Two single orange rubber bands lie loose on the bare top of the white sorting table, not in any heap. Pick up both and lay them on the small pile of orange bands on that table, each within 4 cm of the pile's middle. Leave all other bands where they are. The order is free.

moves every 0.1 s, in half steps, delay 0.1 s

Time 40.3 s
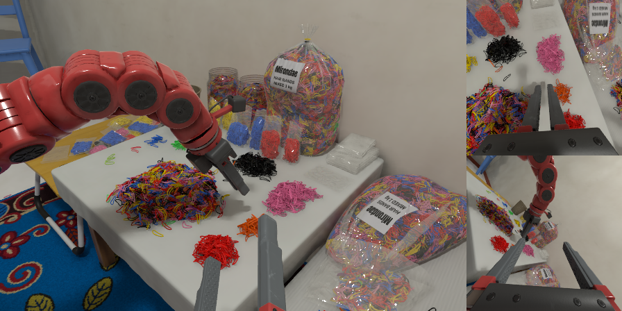C530 R502565315506493600564424491080e452587242 L504596383542587527563494422013e429545346

L479508641492458482500
L478518639493458481500
L479522630496460482500
L481524617497464486500
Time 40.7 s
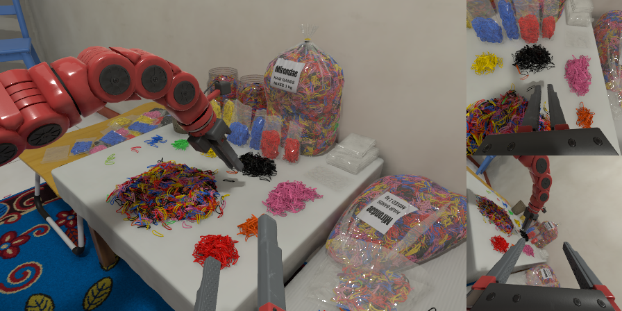C530 R502565315506493600564424491080e452587242 L501597405543584532577484438013e432542351

L482522595499470490500
L487518572499478492500
L492510549500484494500
L495506527
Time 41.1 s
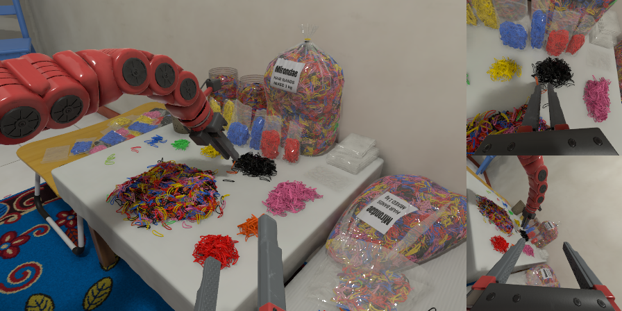C530 R502565315506493600564424491080e452587242 L499600419543583536585478451013e438537355

hold
hold
hold
hold
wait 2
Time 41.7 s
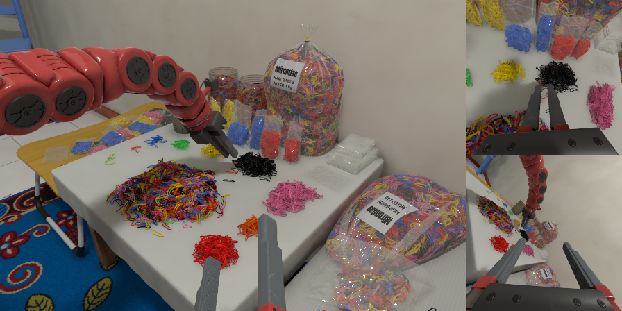C530 R502565315506493600564424491080e452587242 L498600422543582538586477454013e439536357

hold
hold
hold
L498502501
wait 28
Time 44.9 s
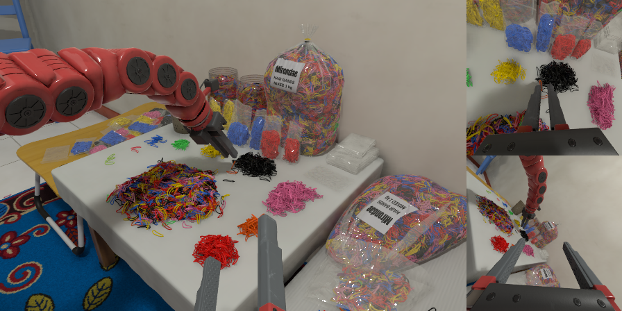C530 R502565315506493600564424491080e452587242 L498601422543582538586477454013e439536357

hold
hold
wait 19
L503512508
L505524515
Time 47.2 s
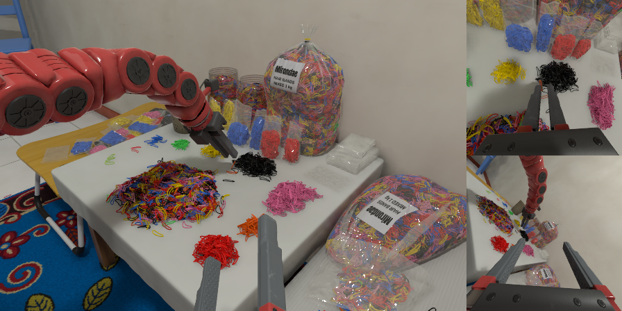C530 R502565315506493600564424491080e452587242 L498601422543582538586477454013e439536357

L507534519
L507536519
L505532513
L500530506
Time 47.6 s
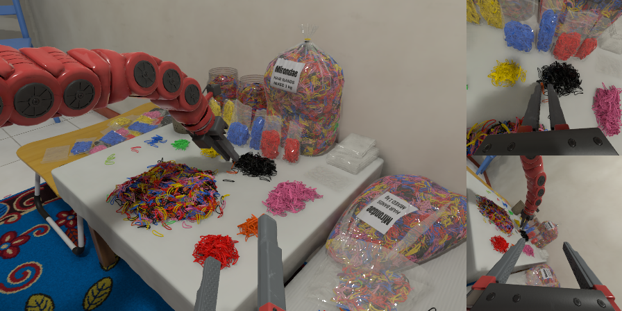C530 R502565315506493600564424491080e452587242 L499605424543582538586477454013e441535360

hold
hold
L500502500
hold
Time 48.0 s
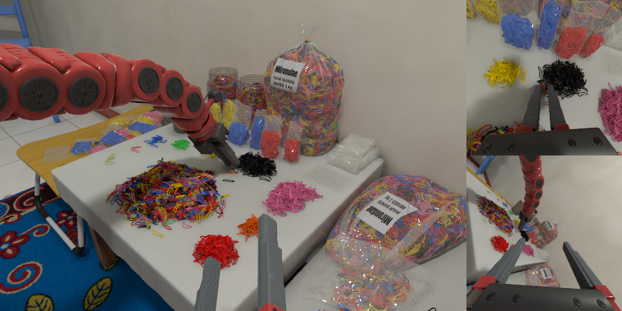C530 R502565315506493600564424491080e452587242 L499608425543582538586477454013e442536362

hold
hold
hold
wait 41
L500502500500500500497
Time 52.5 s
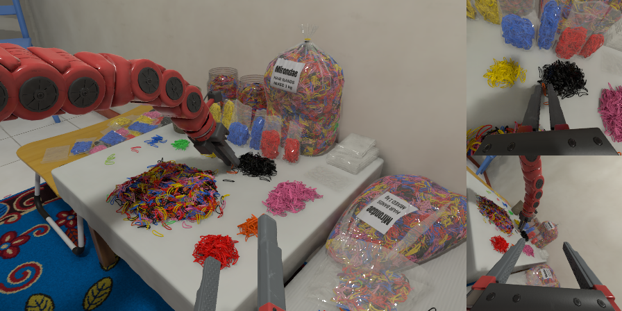C530 R502565315506493600564424491080e452587242 L499608425543582538586477454013e441536362

hold
hold
L500502500502500499497
hold
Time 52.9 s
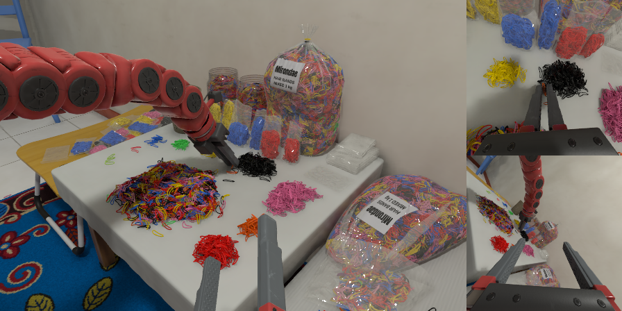C530 R502565315506493600564424491080e452587242 L499609425542582538586477454009e442536362

L500502500502500499497
L500502500500500500500
hold
hold
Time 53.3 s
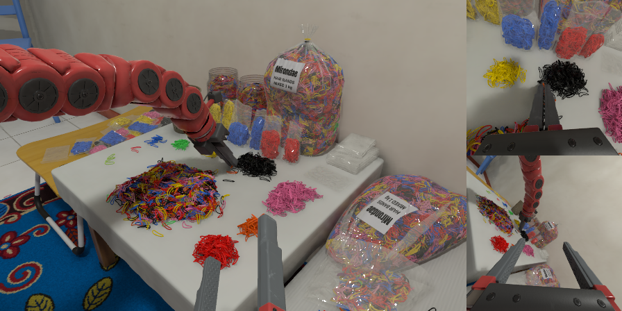C530 R502565315506493600564424491080e452587242 L499609425543582538586477454001e442536362

hold
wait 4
L499500498
L497494497
L495484493
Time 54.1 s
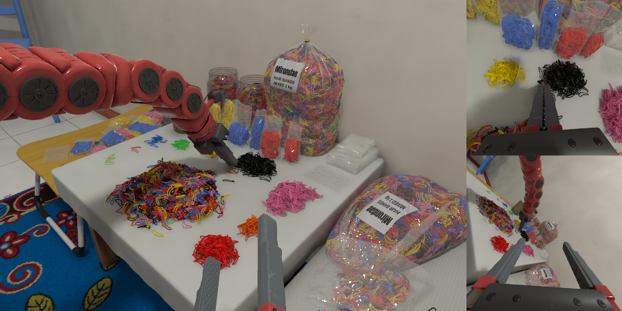C530 R502565315506493600564424491080e452587242 L499609425542582538586477454001e442536362

L494468489
L493456486
L490450484
L490452484
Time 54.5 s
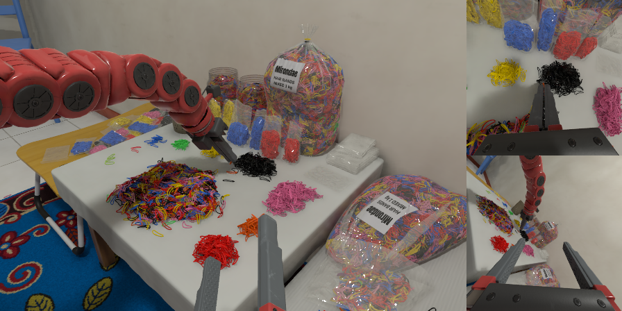C530 R502565315506493600564424491080e452587242 L499604424543582538586477454001e441536359

L495462487
hold
hold
L497500499
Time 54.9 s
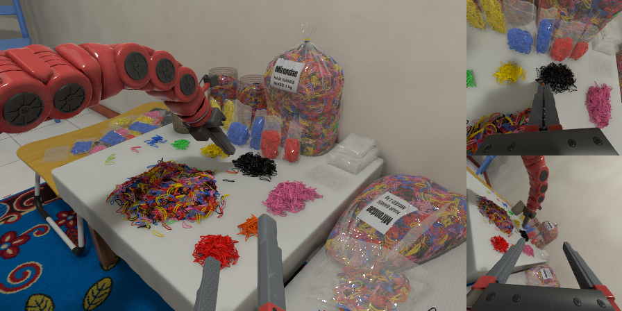C530 R502565315506493600564424491080e452587242 L498598422543582538586477454001e439534356

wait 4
L496502501
hold
hold
L497502499
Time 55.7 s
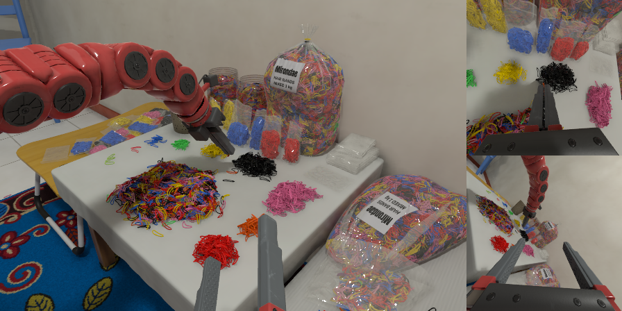C530 R502565315506493600564424491080e452587242 L498598422542582538586477454001e439534356

hold
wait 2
L504496482501508502500
L508492461503514503500
L516486435504520505500
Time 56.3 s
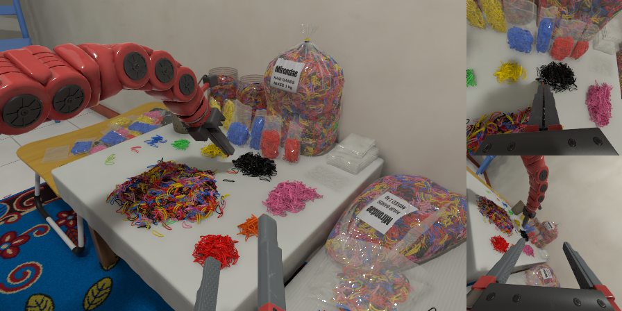C530 R502565315506493600564424491080e452587242 L498598421543582538585477453001e439535356

L522482418506526506500e466536476
L522488410505532509500e463536485
L520494412506538511500
L520502406505544513500
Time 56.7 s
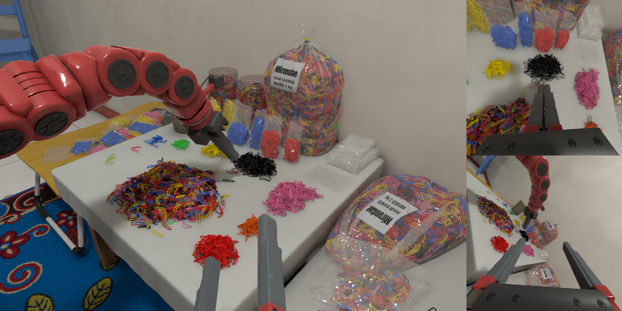C530 R502565315505493600564424491080e452587242 L500596409544583535579483441001e434540352

L522502404506548513500
L522502397507548514500
L523500395507550514500
L522502393507548514500
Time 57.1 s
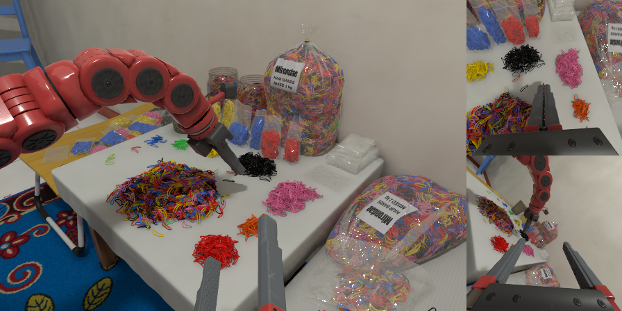C530 R502565315506493600564424491080e452587242 L504596395546585527564491423001e430544351

L522502399506548513500
L522504405506546513500
L517512416504542511500
L516528429503530509500
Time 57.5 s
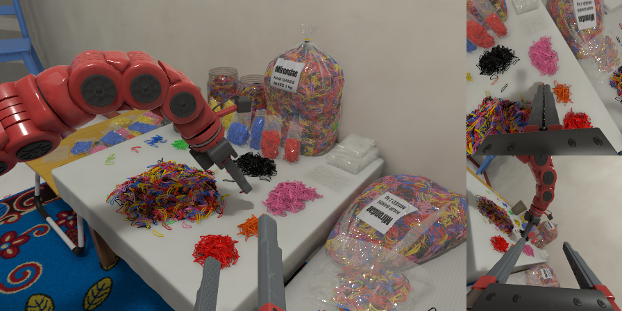C530 R502565315506493600564424491080e452587242 L507596379545587520543498410001e430545348

L513540440
L510548456
L505544471
L503532484
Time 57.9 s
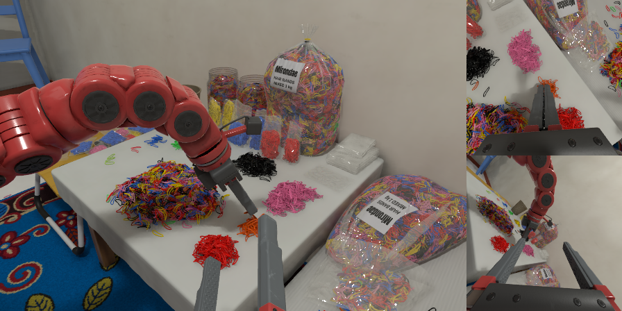C530 R502565315506493600564424491080e452587242 L509602370544588516534501406001e432548344

hold
hold
hold
L498500501
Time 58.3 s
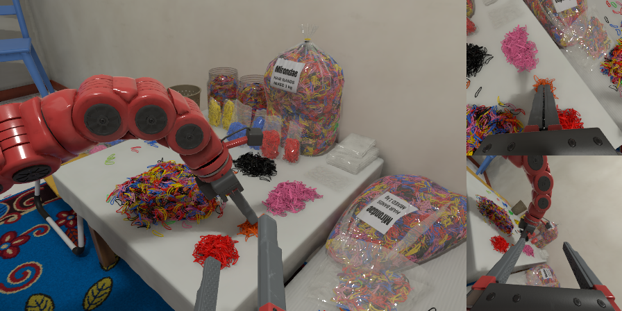C530 R502565315506493600564424491080e452587242 L509605369544588516534501406001e432550342

hold
hold
hold
L500500500
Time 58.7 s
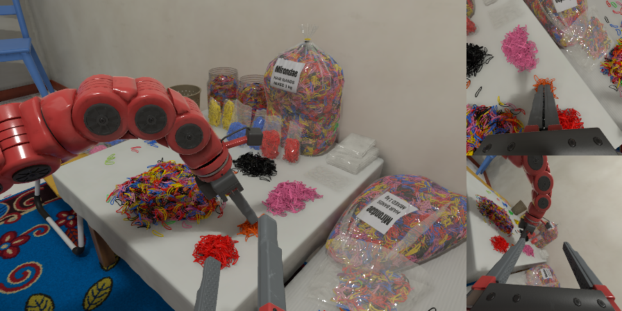C530 R502565315506493600564424491080e452587242 L509605369544588516534501406001e432550342

hold
hold
L500500500
hold
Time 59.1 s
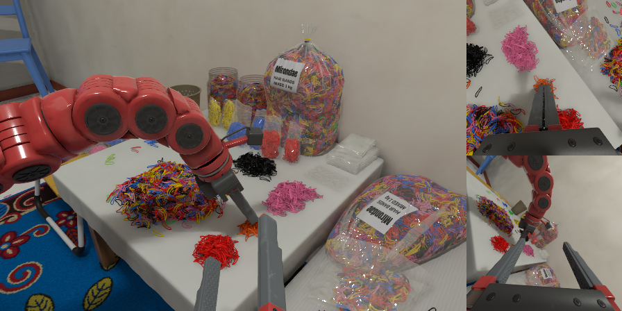C530 R502565315506493600564424491080e452587242 L509605369544588516534501406001e432550342

hold
hold
hold
hold
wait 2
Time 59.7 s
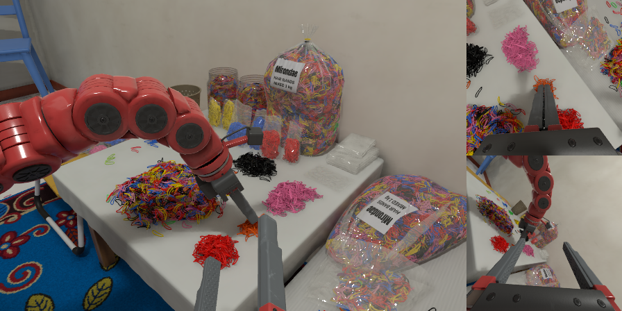C530 R502565315506493600564424491080e452587242 L509605369544588516534501406001e432550342

hold
hold
hold
hold
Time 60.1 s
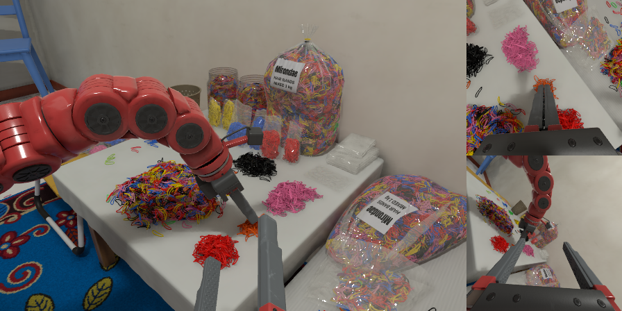C530 R502565315506493600564424491080e452587242 L509605369544588516534501406001e432550342

L500500500500500500514
L500500500500500500512
hold
hold
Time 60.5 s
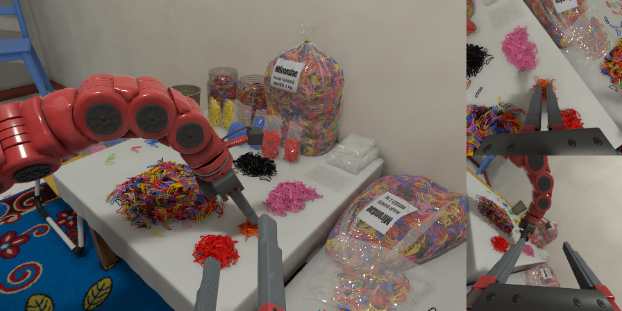C530 R502565315506493600564424491080e452587242 L510604369544588516534501406014e433550342

L497498499
L490486497
L482472498
L472454512499502498500
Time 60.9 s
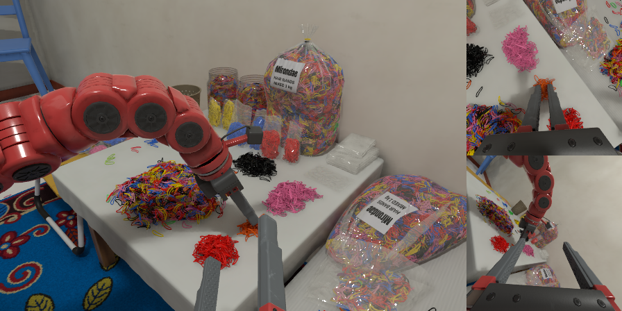C530 R502565315506493600564424491080e452587242 L509604369544588516534501406013e432550342

L467446533501506496505
L464454572500512494500
L465470605501516491500
L467484630501520489500
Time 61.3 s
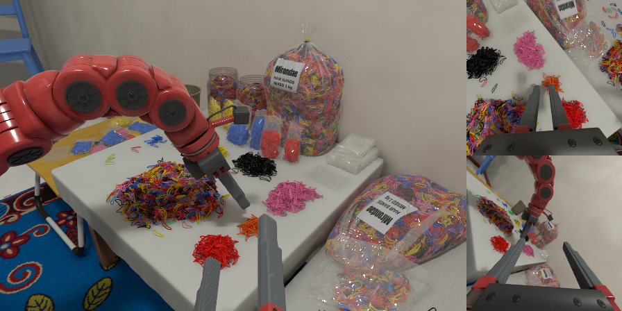C530 R502565315506493600564424491080e452587242 L504596375546587515531500405018e427547348

L468494640502520487500
L466504645504520486500
L468514645504520488500
L469518631504518488500
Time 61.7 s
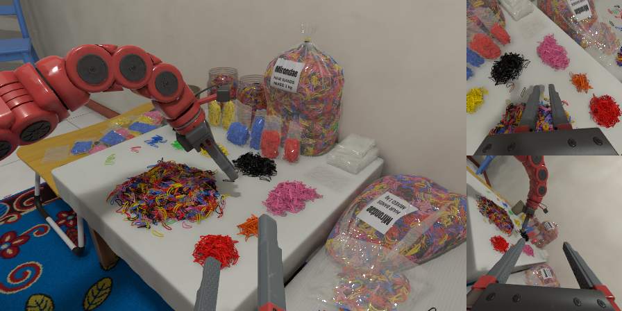C530 R502565315506493600564424491080e452587242 L499595396553584510520499402018e424545358

L474520613505516490500
L480518588504512492500
L484512565504510494500
L490508539
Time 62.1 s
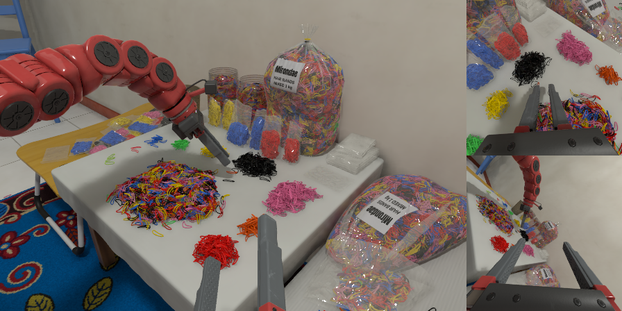C530 R502565315506493600564424491080e452587242 L496599413558581506512499401018e426540368

hold
hold
hold
hold
hold
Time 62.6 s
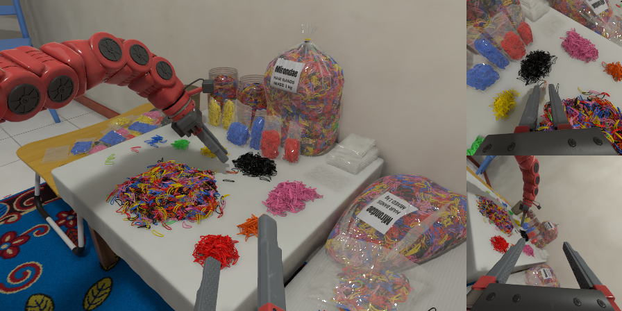C530 R502565315506493600564424491080e452587242 L495599417559581506510500400018e426538372

hold
hold
hold
hold
hold
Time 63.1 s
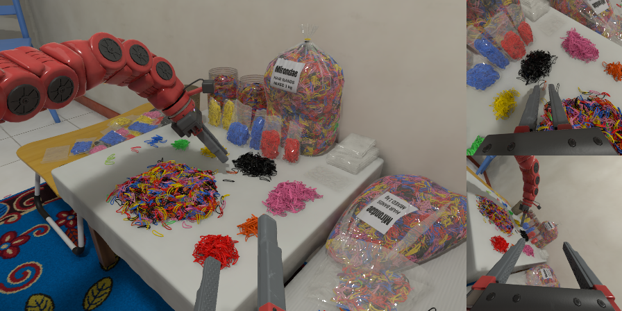C530 R502565315506493600564424491080e452587242 L495599417558581506510500400018e426538372

hold
hold
hold
hold
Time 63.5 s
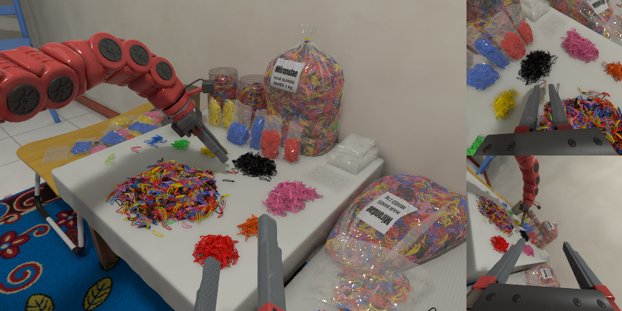C530 R502565315506493600564424491080e452587242 L495599417558581506510500400018e426538372

hold
hold
hold
hold
hold
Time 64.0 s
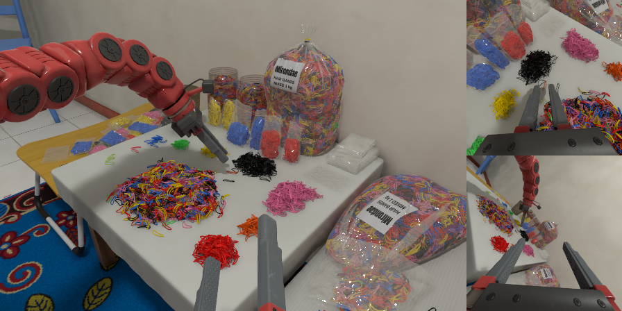C530 R502565315506493600564424491080e452587242 L495599417558581506510500400018e426538372

hold
hold
hold
hold
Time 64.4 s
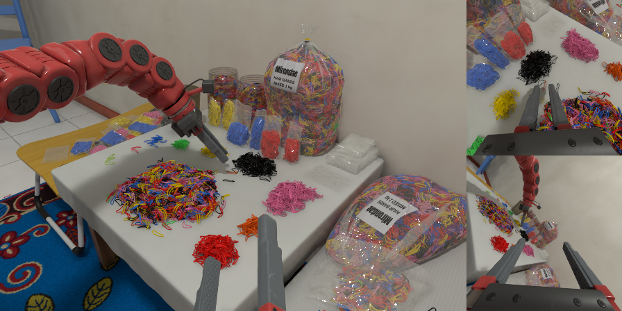C530 R502565315506493600564424491080e452587242 L495599417558581506510500400018e426538372

hold
hold
hold
hold
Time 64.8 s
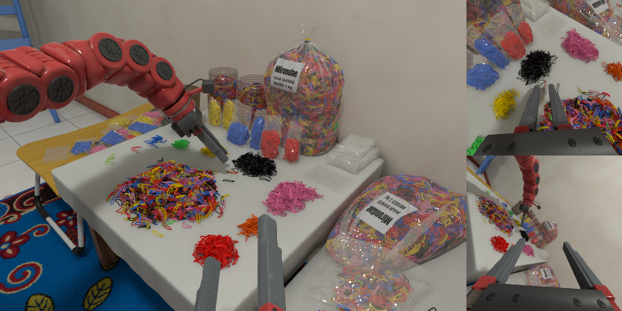C530 R502565315506493600564424491080e452587242 L495599417558581506510500400018e426538372

hold
hold
hold
hold
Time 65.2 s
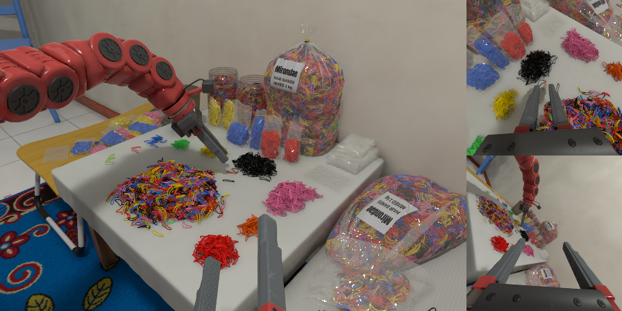C530 R502565315506493600564424491080e452587242 L495599417558581506510500400018e426538372

hold
hold
hold
hold
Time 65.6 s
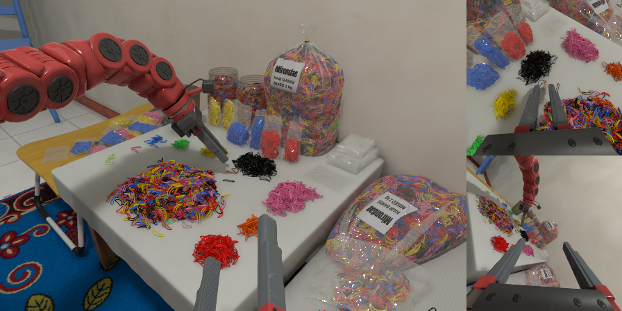C530 R502565315506493600564424491080e452587242 L495599417558581506510500400018e426538372

hold
hold
hold
hold
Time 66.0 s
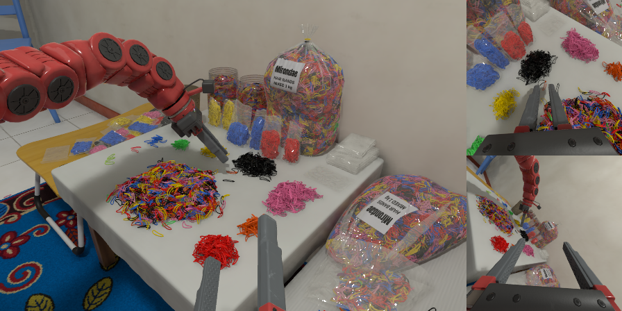C530 R502565315506493600564424491080e452587242 L495599417558581506510500400018e426538372

hold
hold
hold
hold
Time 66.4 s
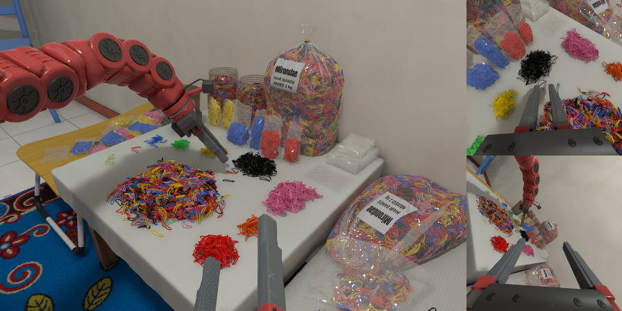C530 R502565315506493600564424491080e452587242 L495599417558581506510500400018e426538372

hold
hold
hold
hold
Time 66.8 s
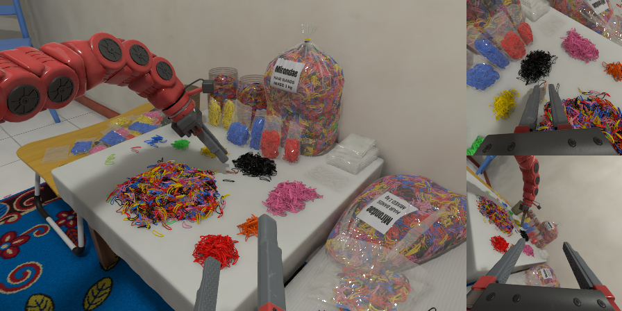C530 R502565315506493600564424491080e452587242 L495599417558581506510500400018e426538372

hold
hold
hold
hold
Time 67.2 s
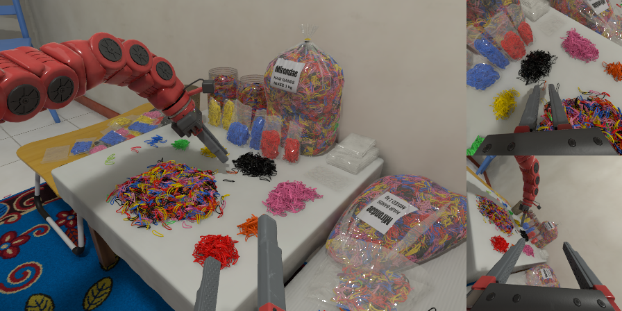C530 R502565315506493600564424491080e452587242 L495599417558581506510500400018e426538372

hold
hold
hold
hold
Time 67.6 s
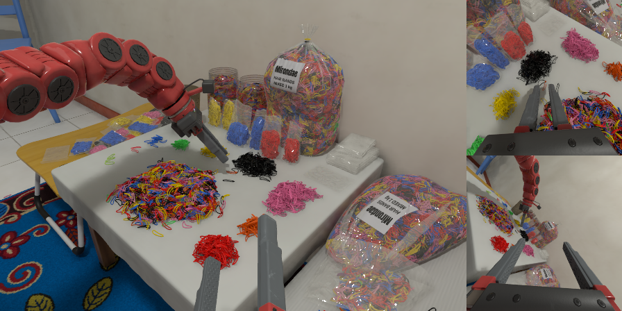C530 R502565315506493600564424491080e452587242 L495599417558581506510500400018e426538372

hold
hold
hold
L506510500
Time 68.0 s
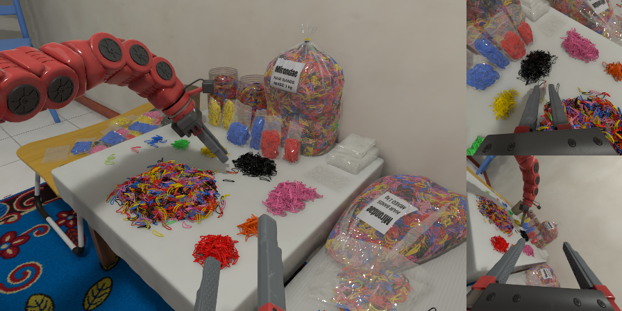C530 R502565315506493600564424491080e452587242 L495599417558581506510500400018e426538372

L513520502
L522532501
L523540498
L523540498
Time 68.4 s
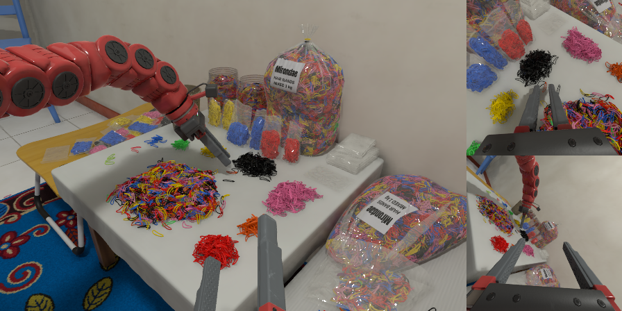C530 R502565315506493600564424491080e452587242 L497603417558581505510499400018e428537373

L516538499
L508534499
L502526499
L501514502
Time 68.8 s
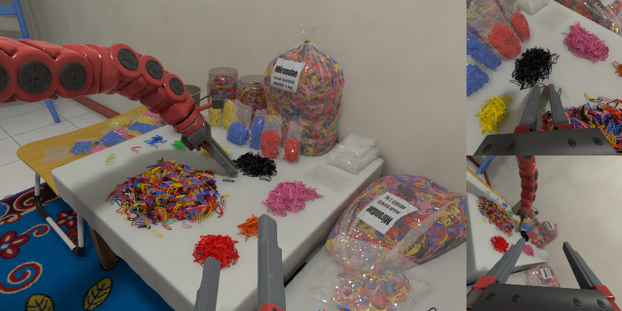C530 R502565315506493600564424491080e452587242 L499608417558581505510500400018e431535375

hold
hold
hold
hold
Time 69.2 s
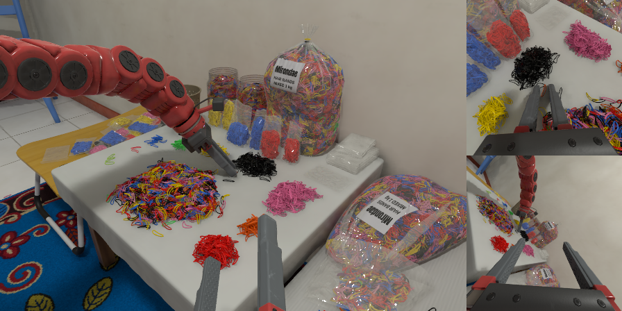C530 R502565315506493600564424491080e452587242 L500609417559581506510500400018e431535376

hold
hold
hold
hold
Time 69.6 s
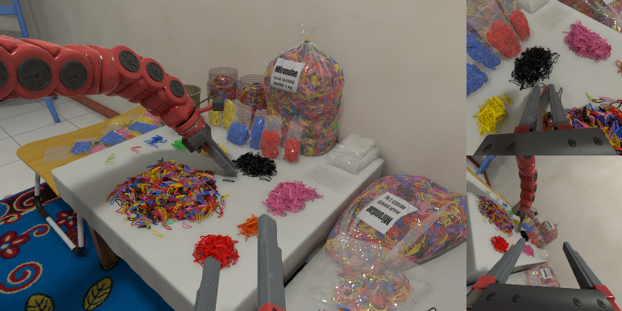C530 R502565315506493600564424491080e452587242 L500609417559581506510500400018e431535376

hold
hold
hold
hold
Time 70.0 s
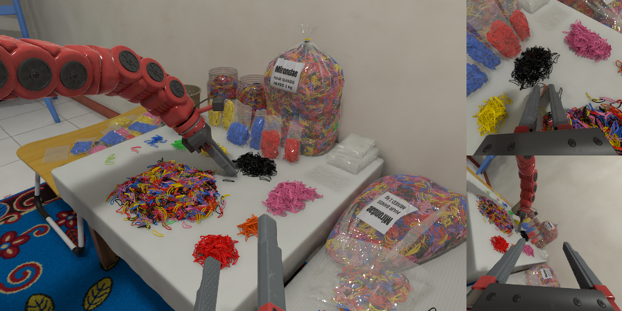C530 R502565315506493600564424491080e452587242 L500609417559581506510500400018e431535377

hold
hold
hold
hold
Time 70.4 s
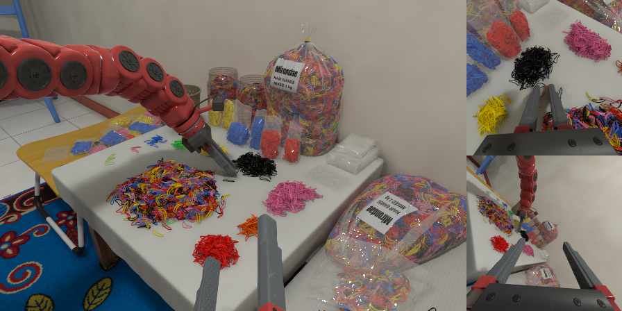C530 R502565315506493600564424491080e452587242 L500609417559581506510500400018e431535376

hold
hold
hold
hold
